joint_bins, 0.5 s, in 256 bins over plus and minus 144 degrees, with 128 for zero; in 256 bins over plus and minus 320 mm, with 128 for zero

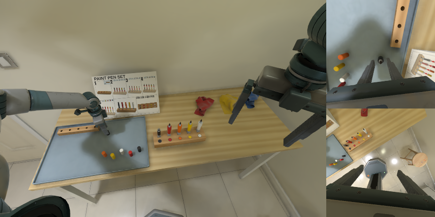R joints 100 47 -73 137 -67 101 -66, 394 -199 488, -1 0 -100, -34 -94 0, 128. L joints 72 58 -110 87 81 -54 -22, 555 464 57, 0 -1 -100, 82 57 0, 44. Torso joints 892. Base. Camera 133 16 815, 65 12 -75, 19 -98 0

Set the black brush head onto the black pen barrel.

128 128 128 128 128 128 128 255 126 127 128 126 128 129 128 88 128 128 128 128
